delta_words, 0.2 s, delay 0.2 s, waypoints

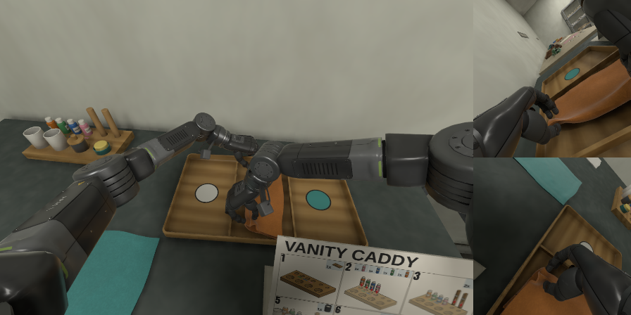R 29 554 311, 31 95 -2, -95 31 7, 26, tips 15 31 125, 24 62 125, 6 81 129, -10 40 66, -21 39 59. L 54 547 505, 35 94 -3, -93 35 6, 16, tips 15 -31 124, 24 -62 125, 6 -62 125, -10 -40 66, -21 -39 59. Base. Head 14 43. Camera 596, -1 71 71, 100 1 0

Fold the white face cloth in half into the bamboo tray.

R left 5 up 55 ccw 1 tipleft 7 close 26t502525491i498490497m500477492r500500497l500500498 L left 3 up 52 tipleft 7 open 1t501500500i500500500m500500501r500499500l500500500 E499500
